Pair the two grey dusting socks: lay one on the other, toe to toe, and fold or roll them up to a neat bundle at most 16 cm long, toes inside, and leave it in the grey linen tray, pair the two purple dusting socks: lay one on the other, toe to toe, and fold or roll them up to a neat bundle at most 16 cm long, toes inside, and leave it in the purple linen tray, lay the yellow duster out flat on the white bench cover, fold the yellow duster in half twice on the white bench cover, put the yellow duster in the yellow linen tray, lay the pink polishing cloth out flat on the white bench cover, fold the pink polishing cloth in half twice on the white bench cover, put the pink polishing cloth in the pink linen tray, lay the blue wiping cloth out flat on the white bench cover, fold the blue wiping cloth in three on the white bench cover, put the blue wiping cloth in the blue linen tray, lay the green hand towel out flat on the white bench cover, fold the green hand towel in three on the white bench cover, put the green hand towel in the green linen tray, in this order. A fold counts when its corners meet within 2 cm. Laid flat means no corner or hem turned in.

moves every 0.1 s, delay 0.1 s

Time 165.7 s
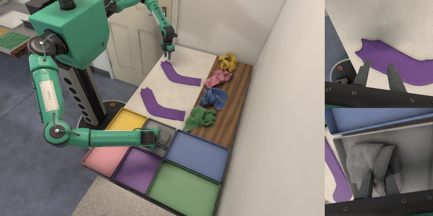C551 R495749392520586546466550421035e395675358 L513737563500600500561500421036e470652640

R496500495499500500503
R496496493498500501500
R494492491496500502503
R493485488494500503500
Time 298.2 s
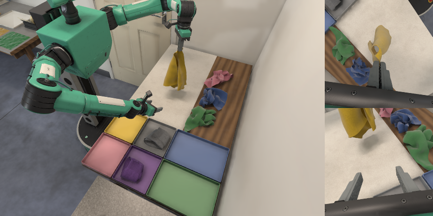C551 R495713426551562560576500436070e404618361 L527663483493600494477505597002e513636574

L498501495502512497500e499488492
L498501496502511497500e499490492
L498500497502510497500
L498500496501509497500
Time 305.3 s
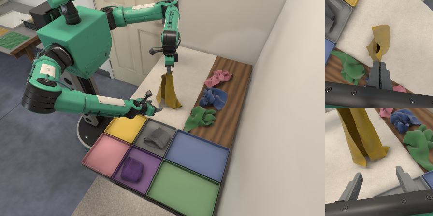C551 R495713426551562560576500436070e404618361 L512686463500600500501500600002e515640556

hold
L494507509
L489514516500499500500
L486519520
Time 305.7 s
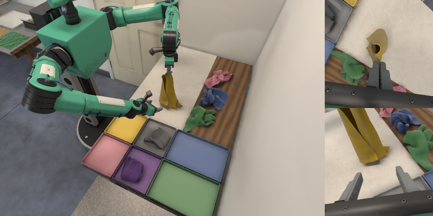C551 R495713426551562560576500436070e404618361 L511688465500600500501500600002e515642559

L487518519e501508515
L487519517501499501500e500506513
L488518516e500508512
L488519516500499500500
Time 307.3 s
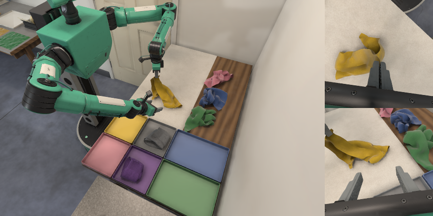C551 R495714426551562560576500436070e404618361 L493720491500600501496499600002e513657582

L492515513
L492515513
L492514512
L492513510
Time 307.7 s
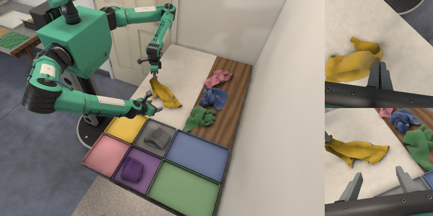C551 R495713426551562560576500436070e404618361 L489727497500600500495500600002e512660586

L493513509
L493512508
L494511508
L494511508
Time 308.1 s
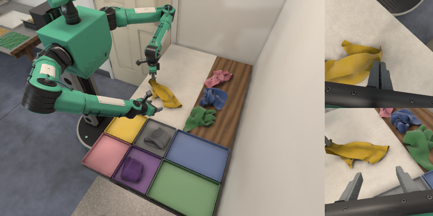C551 R495714426551562560576500436070e404618361 L487732500500600500495500600002e511663588

L494509507
L496505504
hold
hold
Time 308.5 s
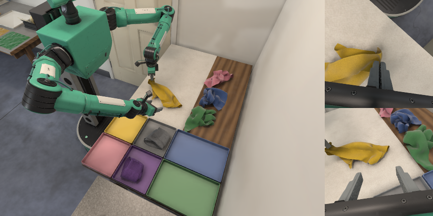C551 R495714426551562560576500436070e404618361 L485736502500600500495500600002e510665590

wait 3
R501499500500501500500
R504498499502505501500
R508498497504510503500
R513499494507515505500
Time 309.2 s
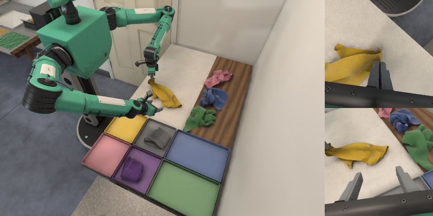C551 R496713426552562559575501434070e404619361 L485736502500600500495500600002e510665590

R517499492509520506500
R519500488512525508500
R520502484514529511500
R519506481516533513500
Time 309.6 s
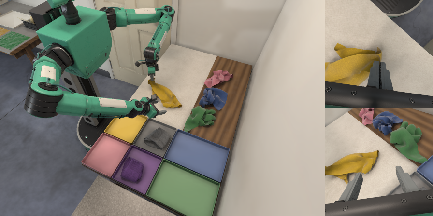C551 R504714422563560550548521415070e404624359 L485736502500600500495500600002e510665590

R516509478518536516500
R510515475520539519500e501521494
R503519475522541522500e500523493
R493524477523542525500e499525493
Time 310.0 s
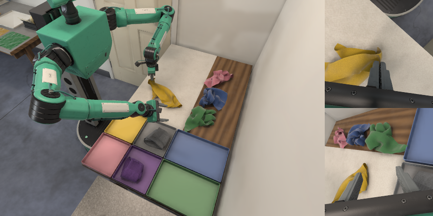C551 R510719412569566531491550414070e404632356 L485736502500600500495500600002e510665590

R490524482525545527500e501524495
R490524491527547529500e507525499
R496519503525546528500e518524505
R509515516518541524500e533523514
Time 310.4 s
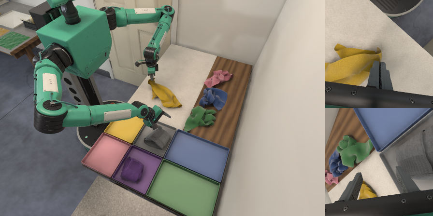C551 R507728405556581518431558456070e404640355 L485736502500600500495500600002e510665590

R520511530511536520500e546523523
R525509540506533517500e552525531
R524506545504532515500e552525536 Le500499499
R519506548504531514500e548526538
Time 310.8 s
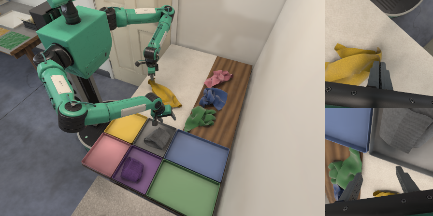C551 R514733416536593509407535512070e421649363 L485736502500600500495500600002e510665590

R513503549504530513500e542525539 Le500500500
R507504548503528512500e537527539
R504501545502525511500e530524537
R500501543501523510500e525523535
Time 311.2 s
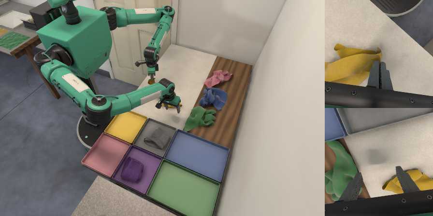C551 R520736436519598502416515552070e438659379 L485736502500600500495500600002e510665590

R498500538501520509500e521520532
R496500533501517508500e517518528
R496499525500514506500e512514523
R495498519500511505500e509510518
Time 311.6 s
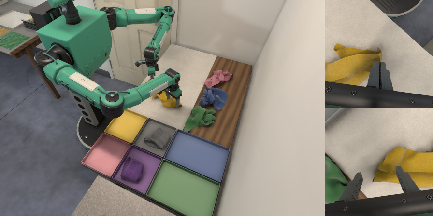C551 R520736452505600500434503575070e447668392 L485736502499600500495500600002e510665590

R496499513500507503500e506507512
R497499506500503502500 Le501499499
hold
hold
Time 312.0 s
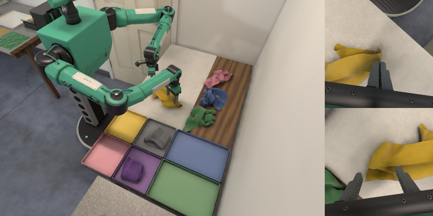C551 R519736459499600500443500582070e450670397 L485736502499600500495500600002e510664590

hold
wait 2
R499500499
R498499498
hold
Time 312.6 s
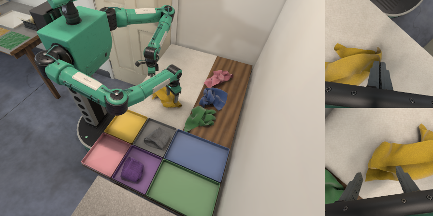C551 R519736458500600500443500582070e450670397 L485736502499600500495500600002e510664590

hold
R499499500
R499500500500500500483
R498504500500501499500
R496508500500502499475
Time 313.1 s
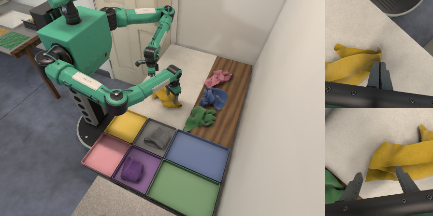C551 R519736458499600500443500582059e449670397 L485736502499600500495500600002e510664590

R495512500500503500500
R495515500500504500492
R496519500500505499500
R496520500500505499500
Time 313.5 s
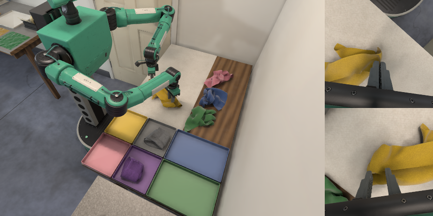C551 R517742458500600500447500585026e449674396 L485736502500600500495500600002e510664590

R496520500
R498518500
R498516500
R498513500
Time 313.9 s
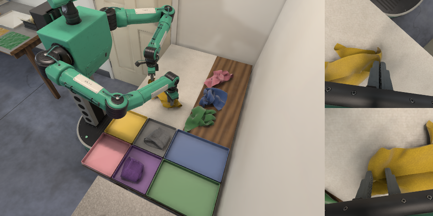C551 R516750458501600500450501587026e448678397 L485736502500600500495500600002e510664590

hold
R499501499
hold
hold
R499500498500500500493
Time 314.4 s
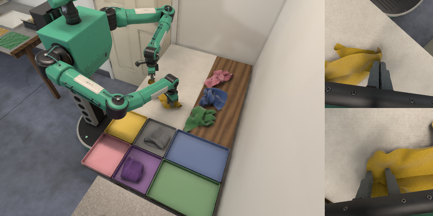C551 R516753458501600500450501587026e448679397 L485736502500600500495500600002e510664590

R500499497500500500490
R500499497
R500499497501500500493
R500499497
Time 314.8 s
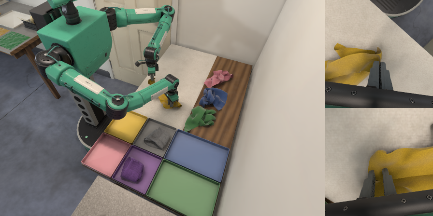C551 R517753458500600500450500587009e448679397 L485736502499600500495500600002e510664590

R501499497500500500497
R501499497
R501499497
R500499497
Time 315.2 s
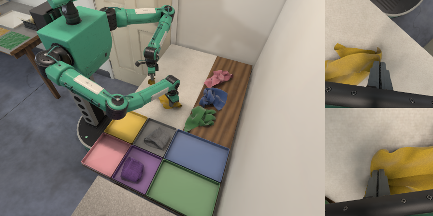C551 R517753456500600500450500587001e448679397 L485736502499600500495500600002e510664590

R500499497
R500500498
hold
hold
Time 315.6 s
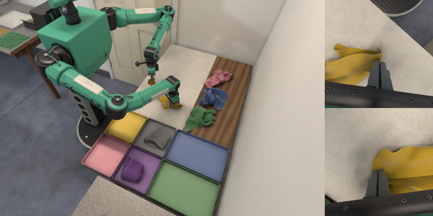C551 R518754455500600500450500587001e448679397 L485736502500600500495500600002e510664590

hold
R498498500
R497493500500501500500 L499497501
R497487500500502500500 L500495501
R496481500500502500500 L501493502
R494477500500502500495 L501492502
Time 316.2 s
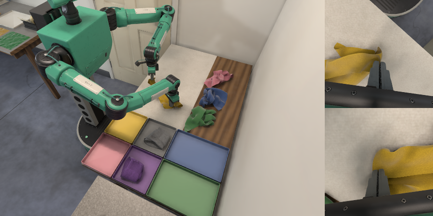C551 R517751456500600500451500587001e448678396 L486735503500600500495500600002e510664590

R493474500500503500500 L502491502
R494473499500503500500 L502491502
R495473499500503500500 L502490502
R494475500500503500500 L502491502
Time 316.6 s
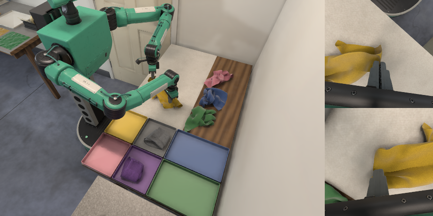C551 R515740456500600500455500589000e447672393 L487732504500600500495500600002e510662593

R495479500500503500500 L501492502
R496485499 L501494502
R497491499
hold
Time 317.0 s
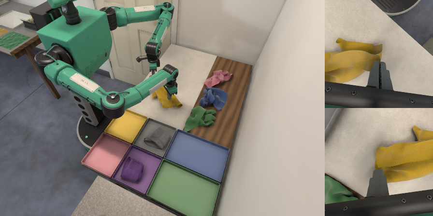C551 R514732456500600500458500591000e447669391 L488729505500600500495500600002e509660594

hold
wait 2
L498499499
hold
L498499499
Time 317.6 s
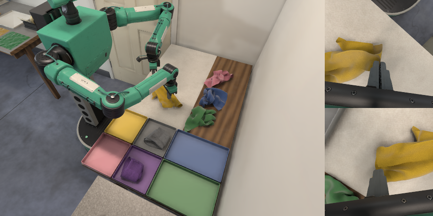C551 R514732456500600500458500591000e447669391 L488729505500600500495500600002e509660594

hold
hold
R499503502500501500514
R499508504500502500521 L499499499
R500514505500502499500
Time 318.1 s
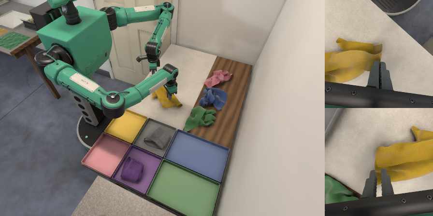C551 R514733456500600500459500591020e447669392 L488729504500600500495500600002e509660594

R500518506500502499511
R499520506500503500500
R499521507501504500500
R500521506
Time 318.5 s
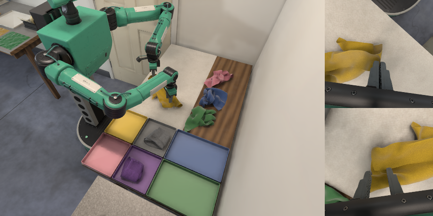C551 R514741459500600500462500593032e448673394 L488729504500600500495500600002e509661593

R499522505500502500500
R499520504
R499519503
R498515501
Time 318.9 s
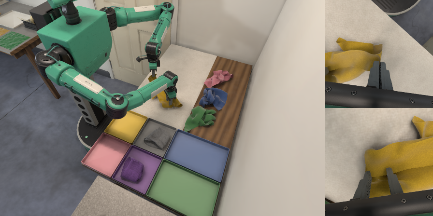C551 R514751461500600500465500594032e448679398 L488729504500600500495500600002e509660593

R498512500
R499506500
R499502500
hold
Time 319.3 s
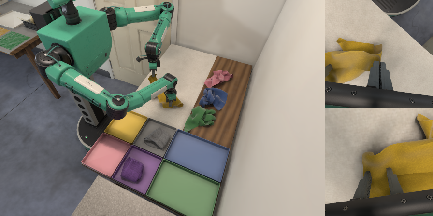C551 R514754461500600500465500594032e448681398 L488729504500600500495500600002e509660593

hold
R499501500500500500494
R499501499
hold
hold
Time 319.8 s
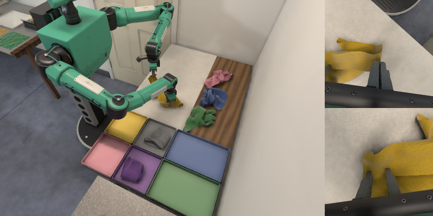C551 R514754461500600500465500594026e448681398 L488729504500600500495500600002e509661593

R499500499500500500494
hold
R499501498500500499494
hold
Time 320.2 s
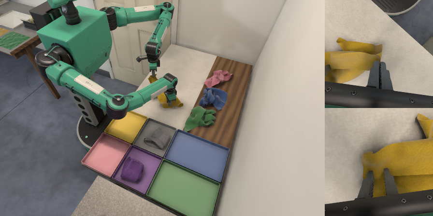C551 R514754461500600500464500593016e448681398 L488729504500600500495500600002e509661593

R499501497
R499500497499500500495
hold
R499500498
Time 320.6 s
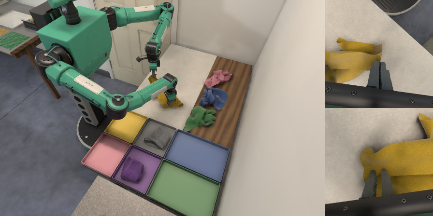C551 R514754461501600500464500593010e448681398 L488729504500600500495500600002e509661593

R499500498500500500497
R499500498500500500497
R499501497
R499501497500501500495
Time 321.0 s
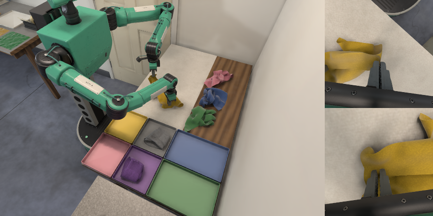C551 R515754461501600500464500593005e448681398 L488729504500600500495500600002e509661593

R499500497
hold
R499500498
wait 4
R499498499500500500514
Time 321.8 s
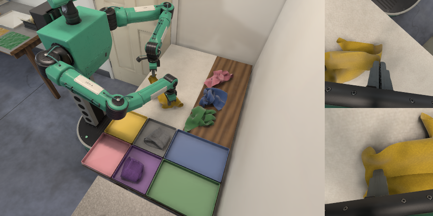C551 R515754460501600500465500594000e448681398 L488729504500600500495500600002e509661593

R498496499500500500525
R498495501
R498496503500500500515
R497497505
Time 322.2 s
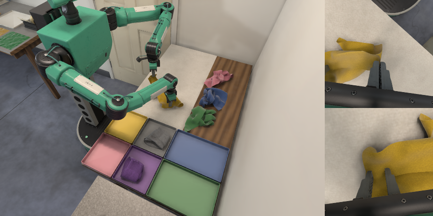C551 R515753460501600500465500594035e448680397 L488729504499600500495500600002e509661593

R497499504
R498504502
R498507501
R498506500
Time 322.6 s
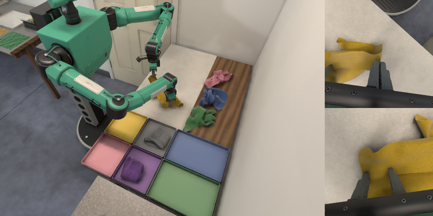C551 R514754462501600500465500594038e448681398 L488729504500600500495500600002e509660593

hold
hold
R498503499500500500495
hold
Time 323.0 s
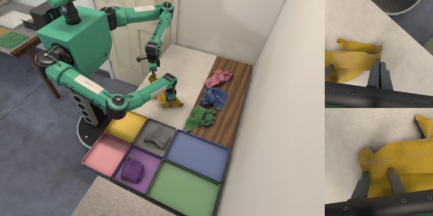C551 R514754462501600500465500594038e448681398 L488729504500600500495500600002e509661593

hold
hold
R499503499499500500495
hold
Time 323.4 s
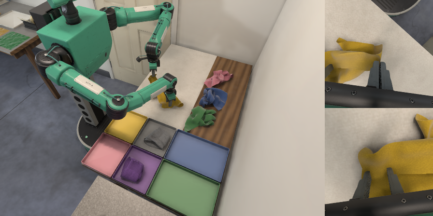C551 R514754462501600501465500594029e448681398 L488729504500600500495500600002e509661593

R499503499500500500495
hold
R499503498499500500495
hold
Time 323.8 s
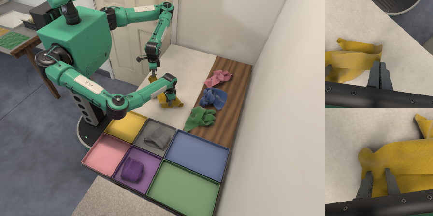C551 R514754462501600501465500594021e448681398 L488729504500600500495500600002e509661593

R498503499500500500495
R498503498500500500500
R499503498500500500495
hold
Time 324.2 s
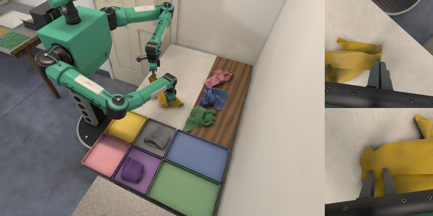C551 R514754462501600501464500593013e448681398 L488729504500600500495500600002e509661593

R498503499499500500496
hold
R498503499500500500497
hold
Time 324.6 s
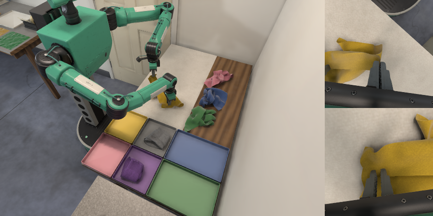C551 R514754462501600500464500593003e448681398 L488729504500600500495500600002e509661593

R499503498500500501495
hold
hold
hold
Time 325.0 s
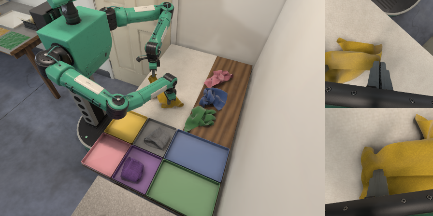C551 R514754462500600501464499593000e448681399 L488729504500600500495500600002e509661593

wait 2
R499502498499501500514
R499501498499501500508
R499500499
R499499500500499500500
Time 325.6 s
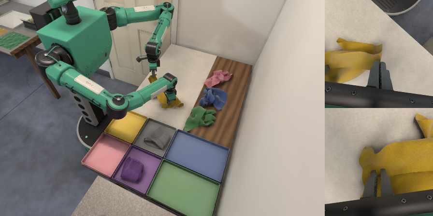C551 R514754462500600500465500594006e448681399 L488729504499600500495500600002e509661593

R499498500500497500500
R499496500500494500504
R499496500500490500500
R499495500500487499500
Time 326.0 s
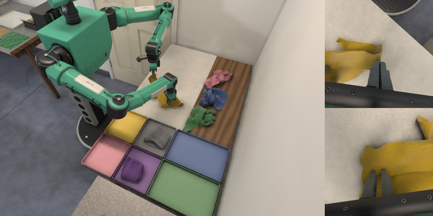C551 R514754462500600500459500591010e448680399 L488729504499600500495500600002e509661593

R499495499500484499500
R500495499500482500505
R500495499500482500500
R500495499500481500500
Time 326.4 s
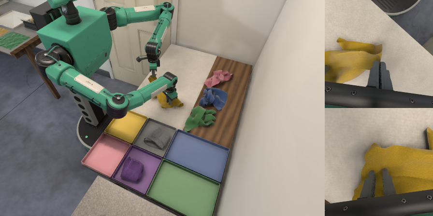C551 R515752462500600500436500577015e449678398 L488729504500600500495500600002e509660593

R499495499500481500500
R499495499500481500505
R499495499500480500500
R500495499500480500500
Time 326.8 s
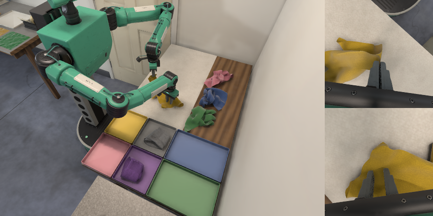C551 R515750462500600500417500556020e449677398 L488729504500600500495500600002e509660593

R500495499500480500500
R500495499500481500505
R500495499500481500500
R500495499501481500503
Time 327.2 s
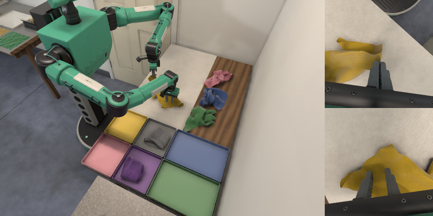C551 R515749461500600500406500534025e449675398 L488729504499600500495500600002e509660593

R500495499501481500500
R500495499500482500500
R501496499500483500500
R501496499500483500505
